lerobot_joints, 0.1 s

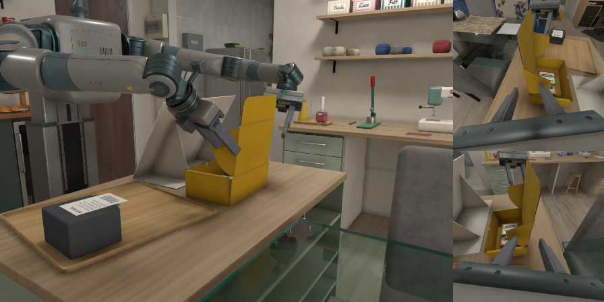R joints 76 36 -79 65 121 -61 -56, 773 -139 170, 11 74 -67, 96 -25 -11, 57. L joints 78 35 -82 63 124 -61 -58, 776 136 170, 10 -74 -67, -97 -23 11, 56. Torso joints 699. Base. Camera 1233 -872 345, -52 83 -21, 85 53 0
{"right_j1.pos": 76.3, "right_j2.pos": 35.7, "right_j3.pos": -78.8, "right_j4.pos": 65.4, "right_j5.pos": 120.8, "right_j6.pos": -61.4, "right_j7.pos": -55.9, "right_grip.pos": 44, "left_j1.pos": 78.1, "left_j2.pos": 34.7, "left_j3.pos": -82.3, "left_j4.pos": 63.3, "left_j5.pos": 124.4, "left_j6.pos": -61.3, "left_j7.pos": -58.4, "left_grip.pos": 44, "t1.pos": 699.1, "forward.pos": 0.0, "left.pos": 0.0, "turn_left.pos": 0.0}

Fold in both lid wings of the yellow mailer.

{"right_j1.pos": 76.5, "right_j2.pos": 28.4, "right_j3.pos": -76.3, "right_j4.pos": 52.5, "right_j5.pos": 124.1, "right_j6.pos": -72.7, "right_j7.pos": -69.0, "right_grip.pos": 45, "left_j1.pos": 77.8, "left_j2.pos": 27.2, "left_j3.pos": -79.5, "left_j4.pos": 50.0, "left_j5.pos": 127.4, "left_j6.pos": -72.9, "left_j7.pos": -71.4, "left_grip.pos": 44, "t1.pos": 699.1, "forward.pos": -0.1, "left.pos": 0.0, "turn_left.pos": 0.0}
